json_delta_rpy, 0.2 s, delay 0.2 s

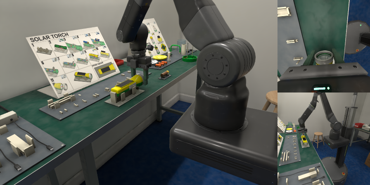R 454 -159 38, 0 0 -100, -100 5 0, 57. Base. Camera -31 561 370, 52 -75 -41, -83 -55 -5

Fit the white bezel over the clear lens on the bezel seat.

{"arm": {"position": {"x": -0.3, "y": 1.9, "z": -0.2}, "grip": 0.43}}
